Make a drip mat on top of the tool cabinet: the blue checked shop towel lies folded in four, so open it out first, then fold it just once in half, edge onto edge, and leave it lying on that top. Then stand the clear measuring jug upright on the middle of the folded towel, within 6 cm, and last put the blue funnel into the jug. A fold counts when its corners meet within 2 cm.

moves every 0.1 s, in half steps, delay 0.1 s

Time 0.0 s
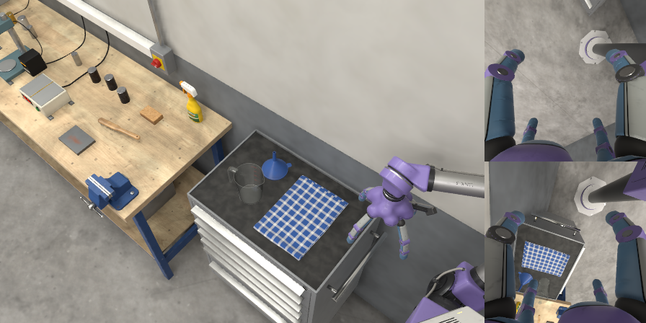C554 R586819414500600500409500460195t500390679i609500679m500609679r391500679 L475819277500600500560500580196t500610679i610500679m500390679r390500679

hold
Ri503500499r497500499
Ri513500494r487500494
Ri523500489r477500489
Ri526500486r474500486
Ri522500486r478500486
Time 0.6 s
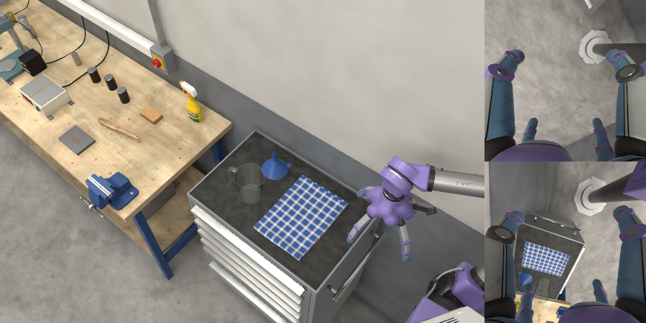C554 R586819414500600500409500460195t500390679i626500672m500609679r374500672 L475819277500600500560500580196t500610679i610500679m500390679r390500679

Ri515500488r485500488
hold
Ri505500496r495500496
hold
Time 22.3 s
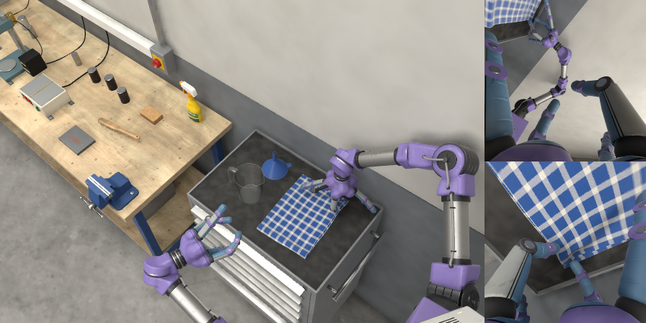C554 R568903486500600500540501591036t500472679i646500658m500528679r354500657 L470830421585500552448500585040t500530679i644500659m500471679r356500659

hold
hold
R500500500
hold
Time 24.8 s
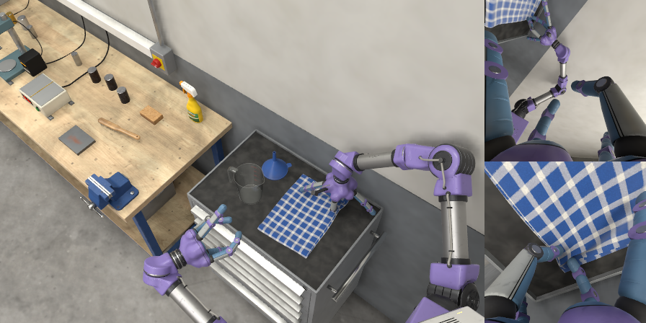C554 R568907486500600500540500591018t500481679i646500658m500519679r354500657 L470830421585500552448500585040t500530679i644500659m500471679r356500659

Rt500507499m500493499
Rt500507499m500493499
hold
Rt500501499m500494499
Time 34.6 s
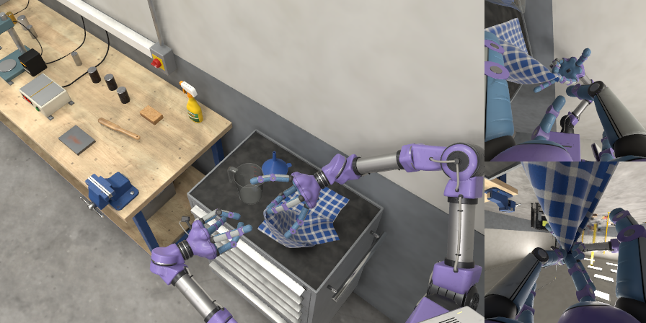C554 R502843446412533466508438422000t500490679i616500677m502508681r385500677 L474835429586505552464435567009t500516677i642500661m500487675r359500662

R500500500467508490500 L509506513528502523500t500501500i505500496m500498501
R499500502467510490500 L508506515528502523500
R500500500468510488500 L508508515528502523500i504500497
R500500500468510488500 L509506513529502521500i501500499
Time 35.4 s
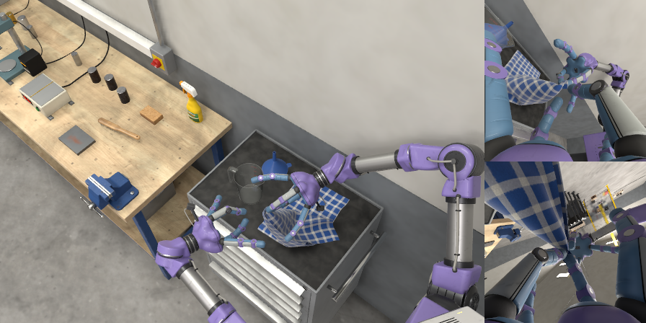C554 R502843446413531463485410459000t500490679i616500677m502508681r385500677 L478838435585511552492406533022t500521678i645500659m500479679r354500657

R500500500471508491500 L509506513527504521500
R500500500474508490500 L507504511523502520500
R500500500480506492500 L504506507518502516500
R500500500485504495500 L502504507514502510500
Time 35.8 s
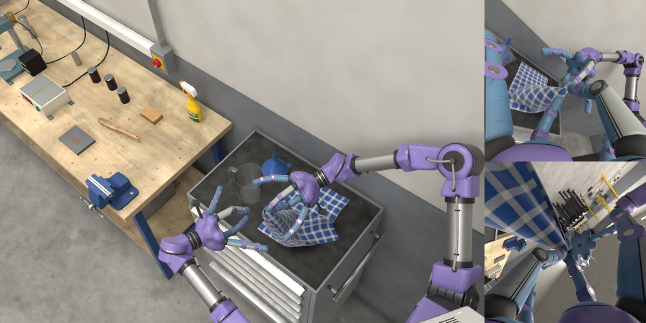C554 R502843445413530462476405482000t500490679i616500677m502508681r385500677 L480839438584515553510401512022t500521678i644500659m500479679r354500657

R499500502492502498500
hold
R500500500
hold
Lt500507500m500493500
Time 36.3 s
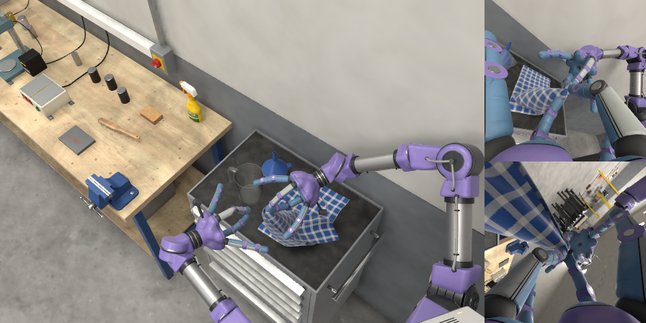C554 R502843446413529461474404487000t500490679i616500677m502508681r385500677 L480839438584515553513401508022t500521678i644500659m500479679r354500657

L501502498493500496500t500514500m500486500
L502504499486498491500
L505508497479498485500
L505510497474498482500t500502501
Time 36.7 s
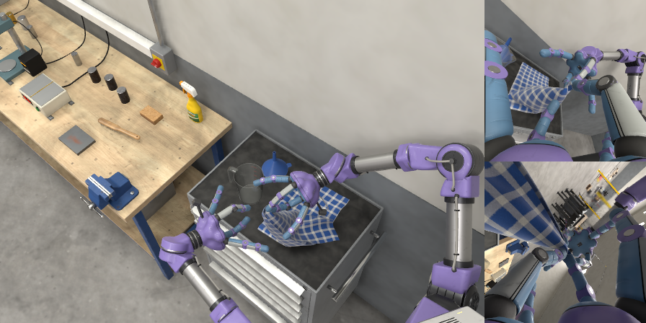C554 R502843446413529461474404487000t500490679i616500677m502508681r385500677 L480840438584515552509401515047t500534678i644500659m500468678r354500657

L506510495471496479500
L506510495469496478500
L506514495467496477500
L505510497467496477500
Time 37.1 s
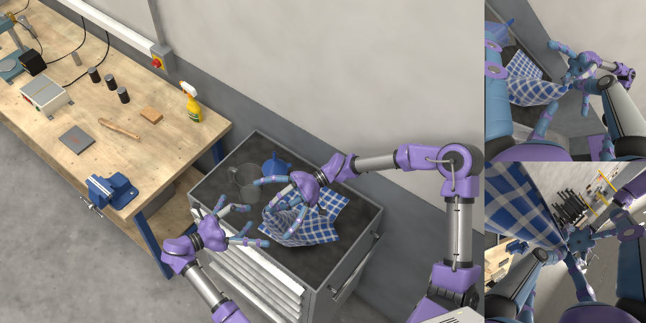C554 R502843446413529461474404487000t500490679i616500677m502508681r385500677 L481842437585513551493407536049t500535679i644500659m500466679r354500657

L507512496469498480500
L506510495470498480500
L506512495469496478500
L506512495469496478500
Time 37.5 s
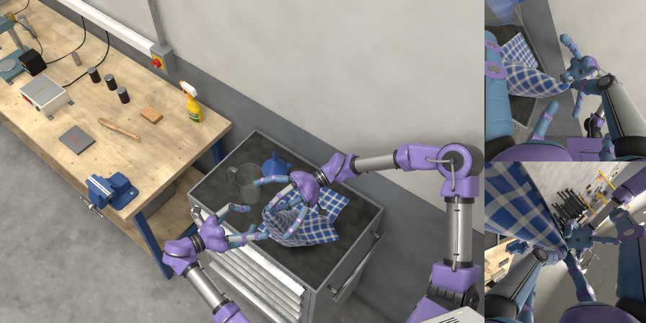C554 R502843446413529461474404487000t500490679i616500677m502508681r385500677 L482844437585512550480418554049t500534679i644500659m500466679r354500657

L507510498471498479500
L507510498472498481500
L506512495470498480500
L506512495470498480500
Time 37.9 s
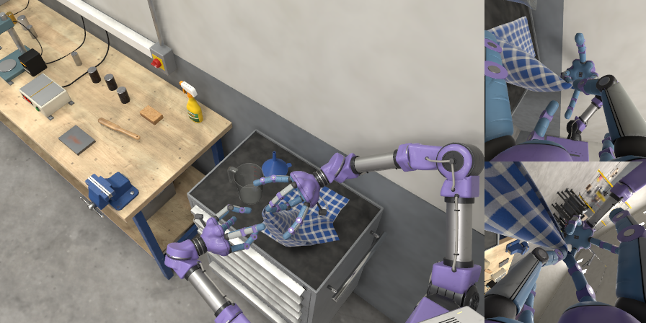C554 R502843446413529461474404487000t500490679i616500677m502508681r385500677 L484847436586510550466438571049t500534679i644500659m500466679r354500657

L506510495473498479500
L507510496472498481500
L506512495472498481500
L506512495474498482500
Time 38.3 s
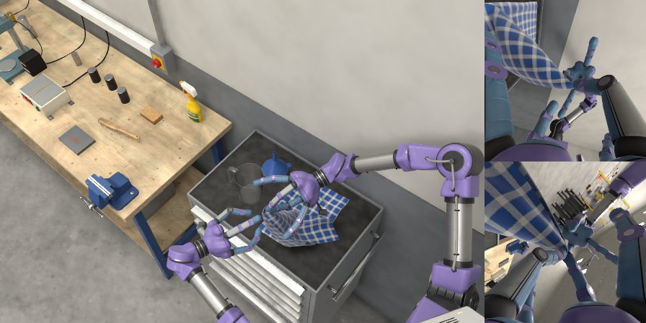C554 R502843446413529461474404487000t500490679i616500677m502508681r385500677 L485849435586508550457461581049t500534679i644500659m500466679r354500657

L505512497474498482500
L507510498476498484500
L511510499481500486500
L516508503485500489500
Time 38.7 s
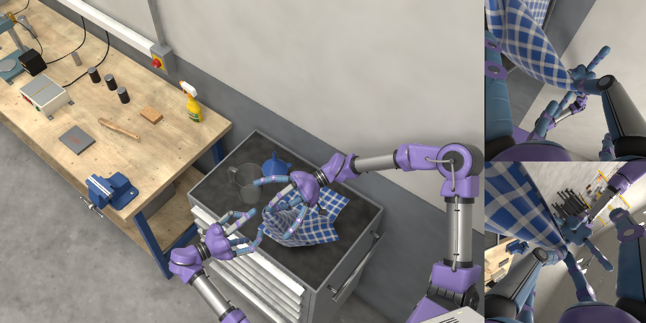C554 R502843446413529461474404487000t500490679i616500677m502508681r385500677 L486851434587506550452482586049t500534679i644500659m500466679r354500657

L522508511488500492500
L529504515489500495500
L532502518491500495500
L532502518489500495500
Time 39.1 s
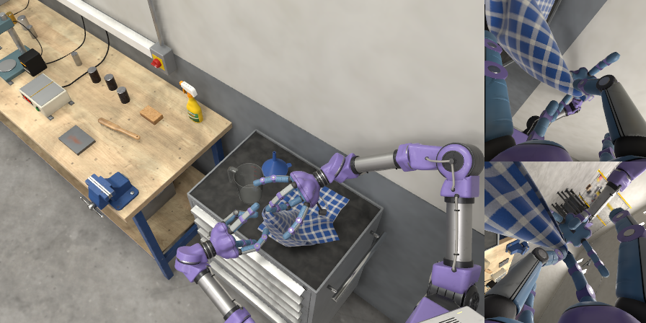C554 R502843446413529461474404487000t500490679i616500677m502508681r385500677 L491852437587505549451493587049t500534679i644500659m500466679r354500657

L530502520491500495500
L526502516492500498500
L518500510
L507500504
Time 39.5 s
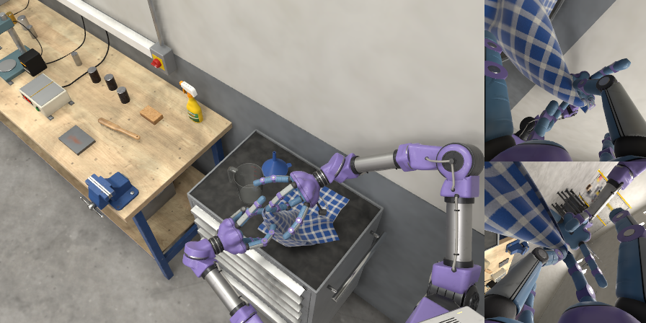C554 R502843446413529461474404487000t500490679i616500677m502508681r385500677 L498853440587506549451500587049t500534679i644500659m500466679r354500657

L500500500500498500500
hold
hold
Lt500494499m500504500
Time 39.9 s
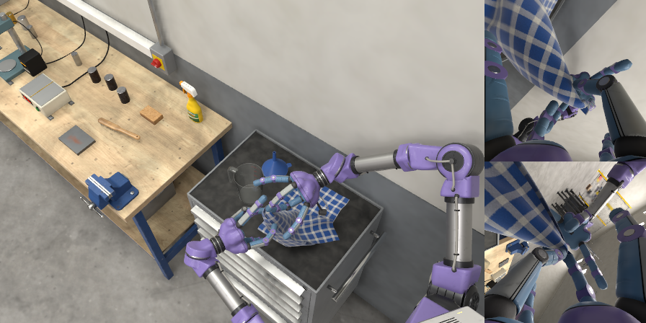C554 R502843446413529461474404487000t500490679i616500677m502508681r385500677 L498853440587506549450500587049t500534679i644500659m500466679r354500657

hold
Lt500494500m500504500
Lt500496500m500505500
Lt500496500m500505500
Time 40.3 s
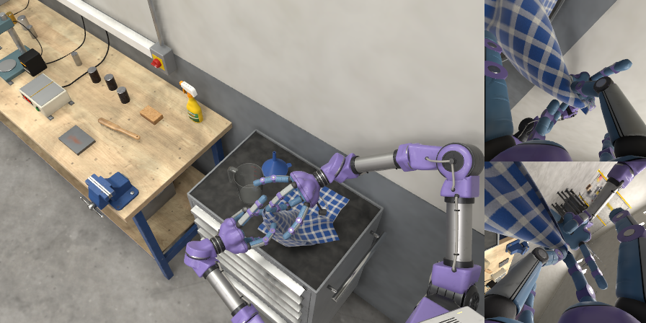C554 R502843446413529461474404487000t500490679i616500677m502508681r385500677 L498853440587506549450500587039t500528679i644500659m500469679r354500657

Lt500495500m500505500
Lt500496500m500505500
Lt500496500m500505500
Lt500495500m500505500
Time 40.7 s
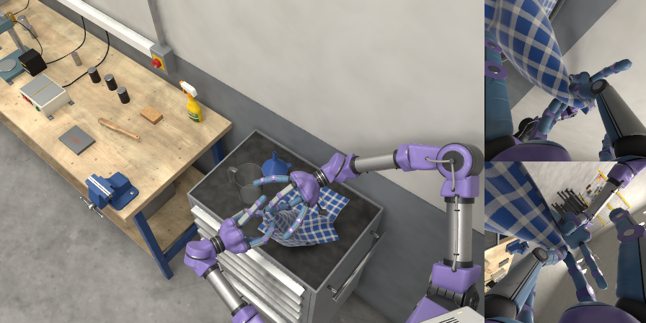C554 R502843446413529461474404487000t500490679i616500677m502508681r385500677 L498853440587506549450500587028t500523679i644500659m500475679r354500657

Lm500505500
Lt500495500m500505500
Lt500495500m500505500
Lt500495500m500506500
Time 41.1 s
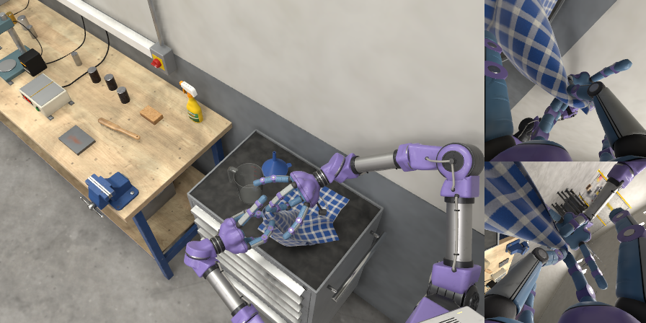C554 R502843446413529461474404487000t500490679i616500677m502508681r385500677 L498853440587506549450500587017t500517679i644500659m500481679r354500657

Lt500495500m500506500
Lt500495500m500506500
Lt500495500m500506500
Lt500494499m500507499
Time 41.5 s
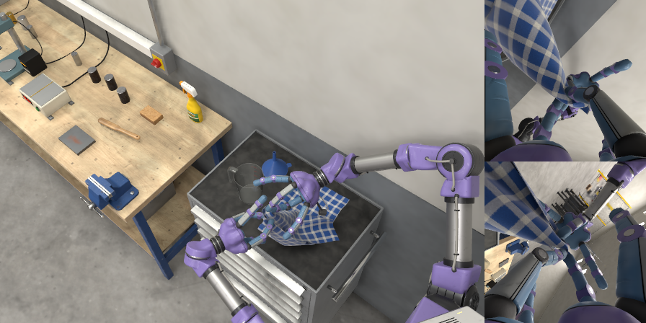C554 R502843446413529461474404487000t500490679i616500677m502508681r385500677 L498853440587506549450500587005t500511679i644500659m500487680r354500657

Lt500494500m500507500
Lt500494499m500509500
Lt500494499
Lt500491495i500500499m500514493r501500501
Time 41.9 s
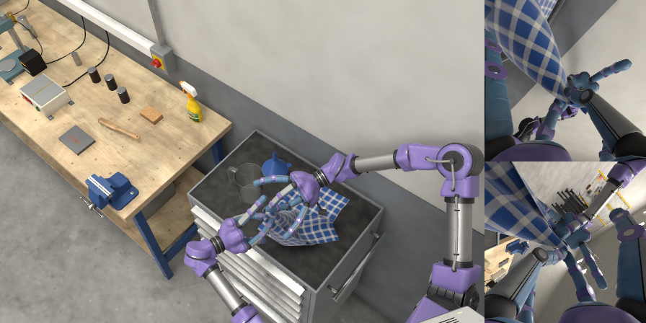C554 R502843446413529461474404487000t500490679i616500677m502508681r385500677 L498853440587506549450500587001t500509681i644500659m500489683r354500657

Lt500485492i497500503m500522489r505500504
Lt500481489i493500506m500528485r509500508
Li492500506
Li491500506r508500506
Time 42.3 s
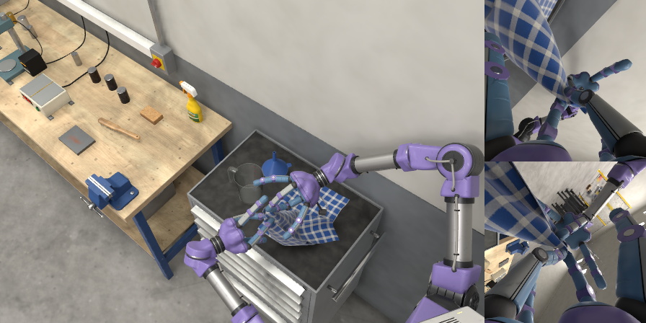C554 R502843446413529461474404487000t500490679i616500677m502508681r385500677 L498853440587506549450500587000t500510682i639500663m500491683r360500663

Li493500505r508500506
Li492500505r508500506
Rt500512493m498479486r499500500 Li492500505r508500505
Rt500507495i508500496m498486490r492500496 Lr505500503
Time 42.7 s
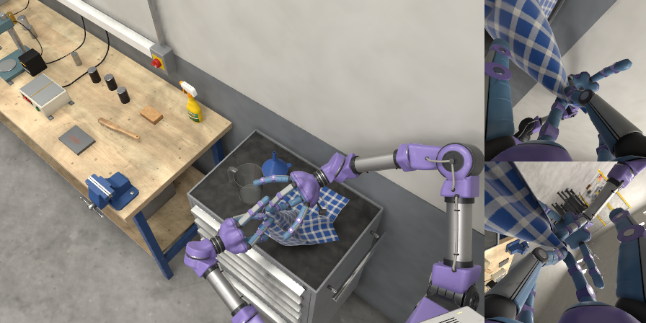C554 R502843446413529461474404487000t500490679i616500677m502508681r385500677 L498853440587506549450500587000t500511682i629500671m500492683r369500669

Rt500497498i521500489m498501495r483500491 Li494500503r502500501
Rt500490500i524500486m498511498r478500487 Li495500502r504500502
Rt500488501i521500485m498512499r480500487 Li495500502
Rt500490502i512500490m499512502r485500488 Li495500502r505500502
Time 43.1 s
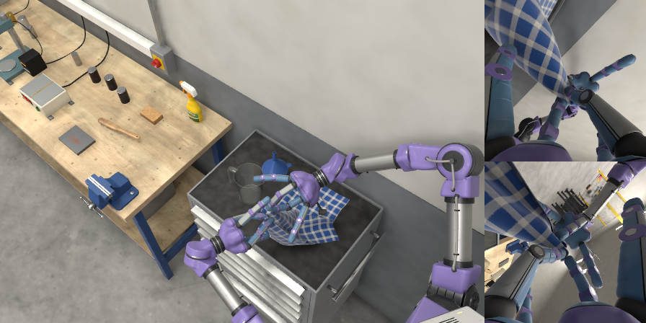C554 R502843446413529461474404487008t500485677i638500665m500513677r366500667 L498853440587506549450500587000t500510682i621500675m500492683r374500673

Rt500496501i508500493m500506501 Li495500502r504500502
Ri505500496m500502501 Lr505500502
R502498501t500497500i503500497m500504500 Lr505500502
R513492506501496496500i501500499r499500499
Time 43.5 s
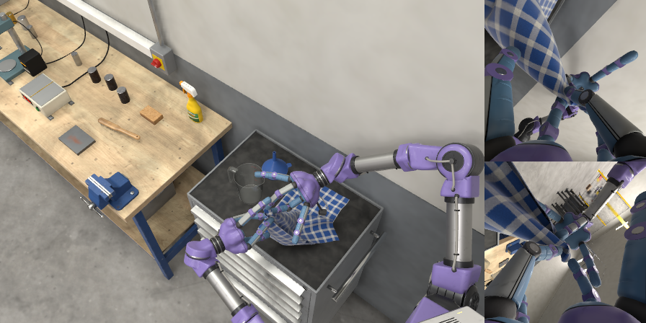C554 R502843446413529461474404487023t500479679i645500658m500521679r355500658 L498853440587506549450500587000t500510682i616500677m500492683r380500675

R526486512503492490500 Lr503500501
R533482514506490487500
R536482513507490483500t500494500m500506500
R536484511508490480500t500485500m500515500
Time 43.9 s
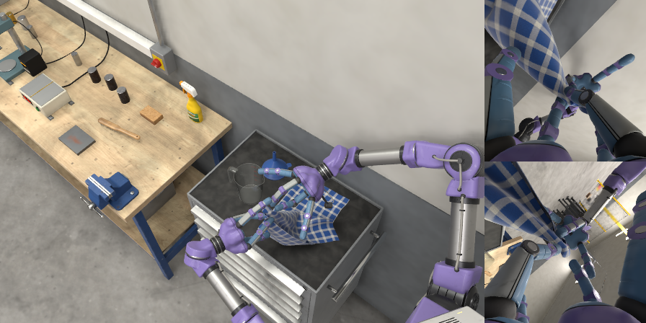C554 R508840448417536458468407483030t500475679i646500657m500525679r354500657 L498853440587506549450500587000t500510682i616500677m500492683r384500677

R537484509509490478500
R540484506510492476500
R543484503510494474500
R546486500509498469500 L500500500
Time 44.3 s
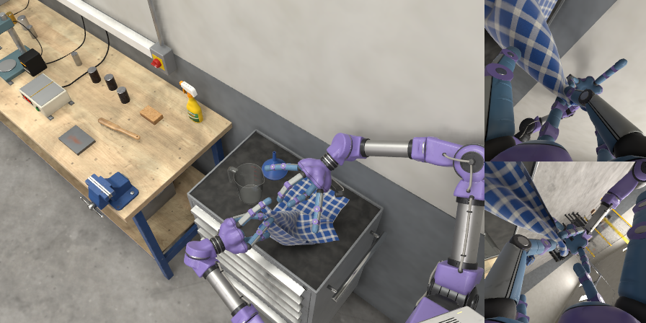C554 R516837450426552456455414475058t500461679i646500657m500539679r354500657 L498853440587506549450500587000t500510682i616500677m500492683r384500677

R548486500510500467500
R548486500512504468500
R551486499514506469500
R553484497514508469500
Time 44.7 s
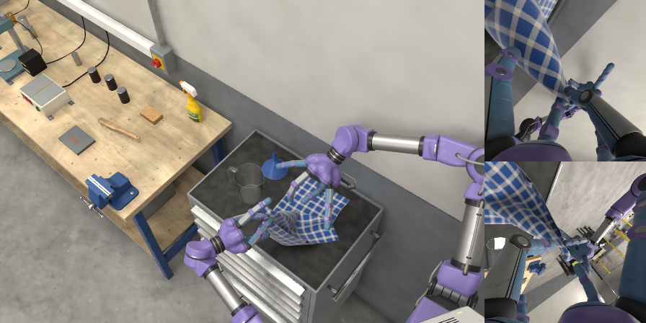C554 R527835450439570462437428470059t500461679i646500657m500540679r354500657 L498853440587506549450500587000t500510682i616500677m500492683r384500677

R552484499516512469500
R553484497517514472500
R551486499516516474500
R546488500515516477500
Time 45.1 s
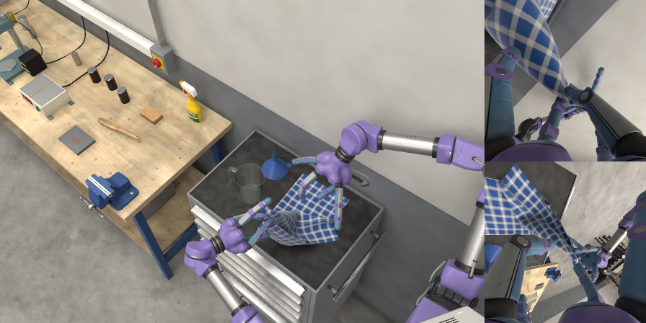C554 R538832450452584476421446470059t500461679i646500657m500540679r354500657 L498853440587506549450500587000t500510682i616500677m500492683r384500677

R538490499514514483500
R521494498507508492500
hold
R500502500
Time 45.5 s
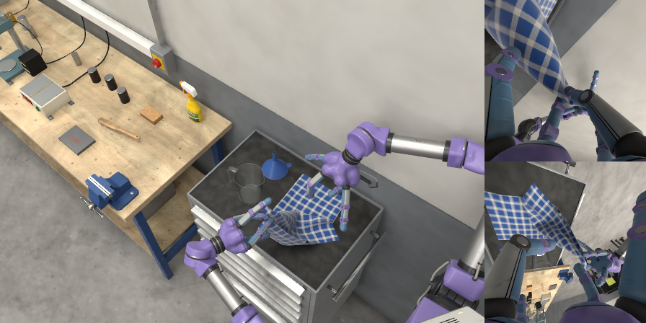C554 R545831451458590487414456473059t500461679i646500657m500540679r354500657 L498853440587506549450500587000t500510682i616500677m500492683r384500677

hold
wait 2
Rt500499500m500501500
Rt500489503i495500504m500510503r505500504
Rt500468506i483500512m500533506r516500512
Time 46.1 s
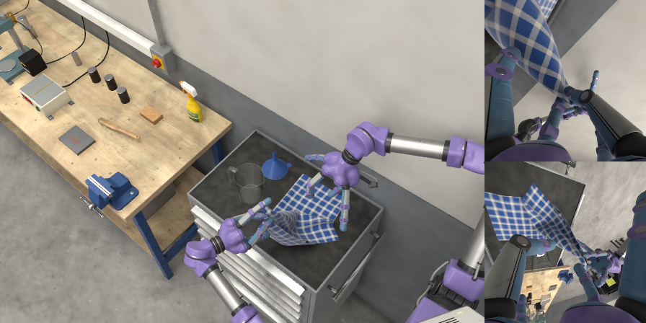C554 R545831451458590486414456473059t500461679i646500657m500540679r354500657 L498853440587506549450500587000t500510682i616500677m500492683r384500677

Rt500443503i472500518m500554503r528500518
Rt500443497i470500516m500558497r530500517
Ri478500510m500541494r522500511
Rt500483495i489500505
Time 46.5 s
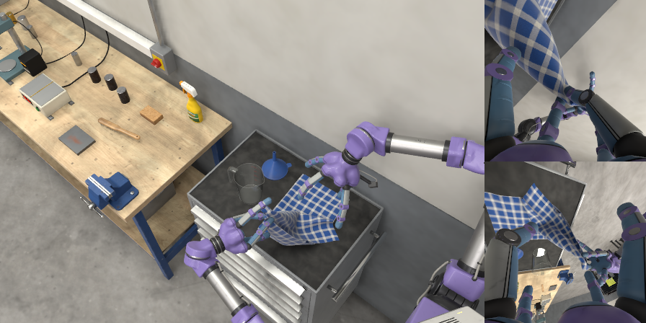C554 R545831451458590486414456473163t500407683i621500674m500589684r379500674 L498853440587506549450500587000t500510682i616500677m500492683r384500677

Ri496500502
hold
hold
R507500498501500496500t500508500i494500500m500494500r507500500 L499478502501502498500
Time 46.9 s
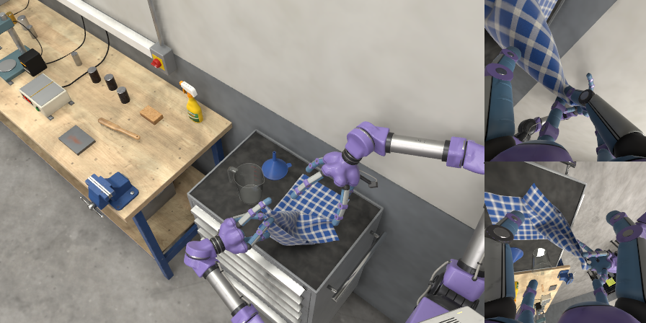C554 R545831451458590486414456473195t500390679i610500679m500609679r390500679 L498853440587506549450500587000t500510682i616500677m500492683r384500677

R513502498502500492500t500514500i488500500m500488500r513500500 L501452502501504498500
R518502497503498490500t500512500i488500500m500489500r512500500 L502434501
R518504497503498490500t500509500i489500500m500489500r512500500 L504432501499504498500
R518504497503500490500t500505500i489500500m500489500r512500500 L503430503
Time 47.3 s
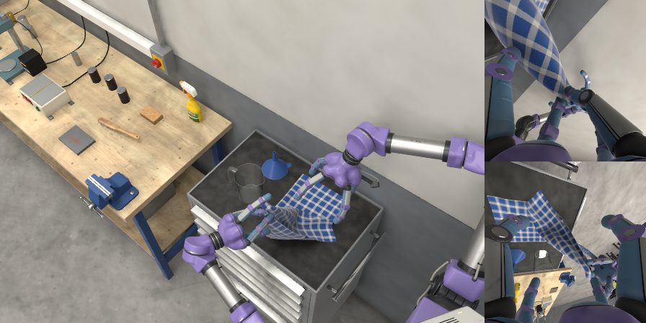C554 R547831451462592487413460472177t500402679i599500679m500599679r402500679 L498845441588505548452500588000t500510682i616500677m500492683r384500677

R517504499501500490500t500504500i489500500m500489500r512500500 L503428503500504500500
R518502497501498490500t500505500i489500500m500489500r512500500 L504428501500502500500
R515504498501498490500t500507500i488500500m500489500r512500500 L502428501
R518504497501500490500t500508500i488500500m500489500r512500500 L502430501
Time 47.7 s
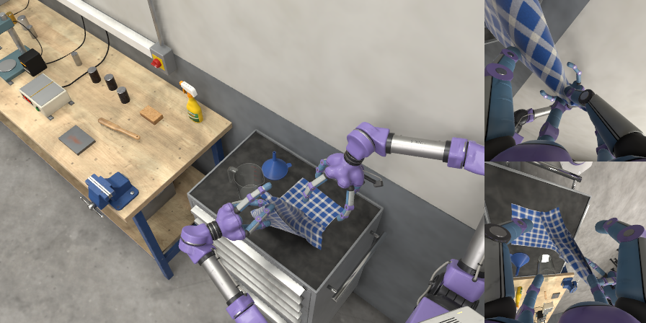C554 R551832450469594488410466471158t500408679i586500679m500586679r416500679 L499830441589505546454501589000t500510682i616500677m500492683r384500677

R518504497500500492500t500509500i488500500m500489500r512500500 L503428503500502500500
R518502497502500492500t500509500i488500500m500489500r512500500 L503428503
R517504499502498492500t500509500i488500500m500489500r512500500 L504426501
R518504497501498490500t500509500i488500500m500488500r512500500 L502430501502498501500
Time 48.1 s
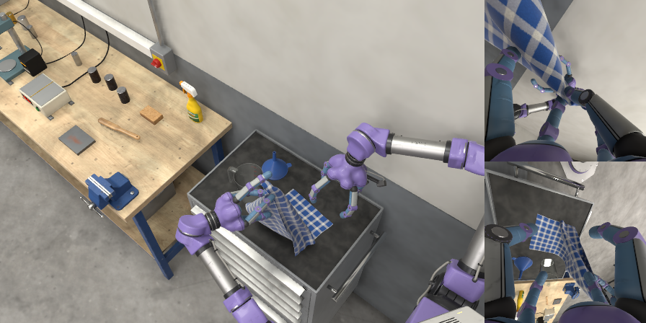C554 R555833450474596489409472470134t500419679i572500679m500573679r430500679 L499814441589505545455501589000t500510682i616500677m500492683r384500677

R517504499500500492500t500509500i488500500m500488500r512500500 L501430502502496501500
R517504499500500492500t500511500i488500500m500488500r512500500 L501428502
R518504497500500492500t500512500i488500500m500487500r512500500 L504426501500496500500
R518502497500500492500t500512500i488500500m500487500r512500500 L504428501502494501500
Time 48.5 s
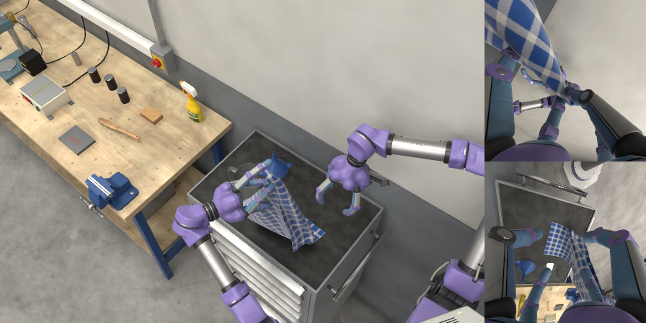C554 R559834449480597490407478470108t500431679i558500679m500559679r444500679 L500799442589505546454500589000t500510682i616500677m500492683r384500677

R517502499500500492500t500512500i488500500m500487500r512500500 L502430501502494501500
R517504499500500492500t500512500i487500500m500487500r512500500 L501430502502494501500
R518504497500500492500t500512500i487500500m500487500r512500500 L504428501502494501500
R518502497500500492500t500512500i487500500m500487500r512500500 L504428501504494501500
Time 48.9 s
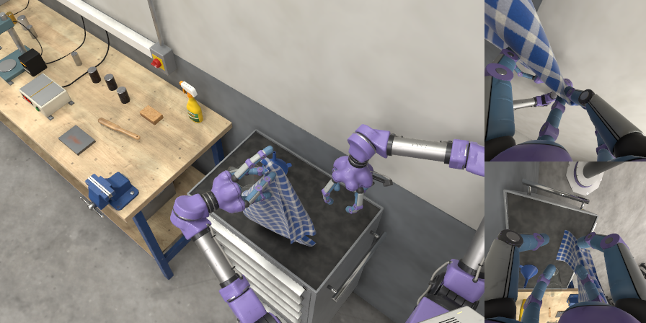C554 R562834449485598490406483470081t500445679i545500679m500546679r456500679 L500786442587505549451500587000t500510682i616500677m500492683r384500677

R518502497500500492500t500512500i494500500m500493500r506500500 L504428501504492501500
R515504498500500492500t500512500i494500499m500494499r505500499 L501428502506492502500
R515504498500500492500t500512500 L502430501506492502500
R515504498500500492500t500502499i493500498m500493498r507500498 L502440501504492501500
